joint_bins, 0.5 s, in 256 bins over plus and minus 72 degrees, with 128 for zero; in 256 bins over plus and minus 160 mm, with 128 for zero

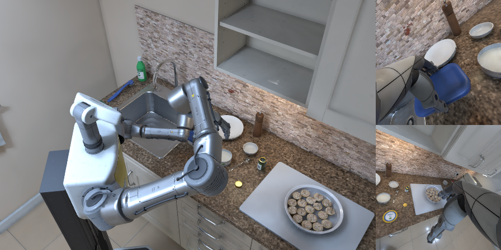R joints 116 37 -66 101 -96 98 -92, 483 68 536, 0 0 -100, 100 0 0, 104, tips 9 -10 133, 25 112 135, 7 113 135, -11 113 131. L joints -4 40 -10 115 5 -84 65, 498 495 66, 1 1 -100, -72 -69 -1, 91, tips 10 3 134, 25 -104 136, 7 -105 135, -11 -106 131. Torso joints 925. Camera 335 -896 1527, 5 72 -70, 99 -10 -3

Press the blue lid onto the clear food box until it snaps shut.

128 128 128 129 128 128 129 255 128 128 128 128 128 128 128 128 128 128 128 128 128 129 129 131 129 126 128 189 128 128 128 128 128 128 128 128 128 128 128 128 129
